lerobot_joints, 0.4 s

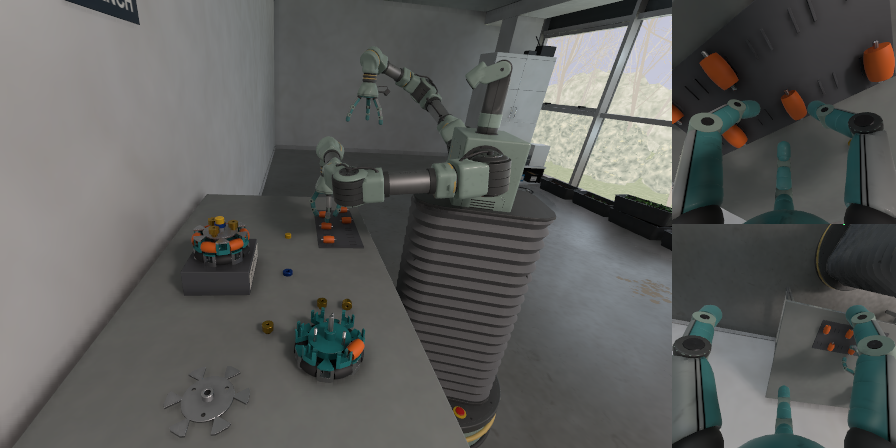R joints 139 51 -112 84 -118 142 67, 450 -372 365, 0 0 -100, 0 100 0, 142, tips 0 -82 147, 71 41 147, -71 41 147. L joints 80 16 -78 89 -143 124 137, 513 34 57, 0 0 -100, -31 95 0, 62, tips 0 39 147, 34 -20 147, -33 -19 147. Torso joints 339. Base. Camera 286 1110 513, 16 -90 -41, -98 -20 7
{"right_j1.pos": 139.2, "right_j2.pos": 51.2, "right_j3.pos": -112.4, "right_j4.pos": 84.5, "right_j5.pos": -117.5, "right_j6.pos": 141.7, "right_j7.pos": 66.9, "right_grip.pos": 100, "right_thumb_x.pos": 0.0, "right_thumb_y.pos": -81.8, "right_thumb_z.pos": 146.7, "right_index_x.pos": 70.7, "right_index_y.pos": 40.8, "right_index_z.pos": 146.7, "right_middle_x.pos": -70.7, "right_middle_y.pos": 40.8, "right_middle_z.pos": 146.7, "left_j1.pos": 79.8, "left_j2.pos": 15.6, "left_j3.pos": -77.6, "left_j4.pos": 89.3, "left_j5.pos": -143.2, "left_j6.pos": 123.6, "left_j7.pos": 137.0, "left_grip.pos": 44, "left_thumb_x.pos": 0.0, "left_thumb_y.pos": 39.0, "left_thumb_z.pos": 146.6, "left_index_x.pos": 33.9, "left_index_y.pos": -19.8, "left_index_z.pos": 146.8, "left_middle_x.pos": -33.4, "left_middle_y.pos": -19.4, "left_middle_z.pos": 146.9, "t1.pos": 339.2, "forward.pos": 0.0, "left.pos": 0.0, "turn_left.pos": 0.0}

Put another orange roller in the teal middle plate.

{"right_j1.pos": 139.2, "right_j2.pos": 51.2, "right_j3.pos": -112.4, "right_j4.pos": 84.5, "right_j5.pos": -117.5, "right_j6.pos": 141.7, "right_j7.pos": 66.9, "right_grip.pos": 100, "right_thumb_x.pos": 0.0, "right_thumb_y.pos": -81.8, "right_thumb_z.pos": 146.7, "right_index_x.pos": 70.7, "right_index_y.pos": 40.8, "right_index_z.pos": 146.8, "right_middle_x.pos": -70.7, "right_middle_y.pos": 40.8, "right_middle_z.pos": 146.8, "left_j1.pos": 79.6, "left_j2.pos": 15.8, "left_j3.pos": -77.6, "left_j4.pos": 89.5, "left_j5.pos": -143.3, "left_j6.pos": 123.4, "left_j7.pos": 137.1, "left_grip.pos": 44, "left_thumb_x.pos": 0.0, "left_thumb_y.pos": 38.7, "left_thumb_z.pos": 146.6, "left_index_x.pos": 34.3, "left_index_y.pos": -19.3, "left_index_z.pos": 147.1, "left_middle_x.pos": -33.5, "left_middle_y.pos": -19.6, "left_middle_z.pos": 146.9, "t1.pos": 339.2, "forward.pos": 0.1, "left.pos": -0.2, "turn_left.pos": 0.0}
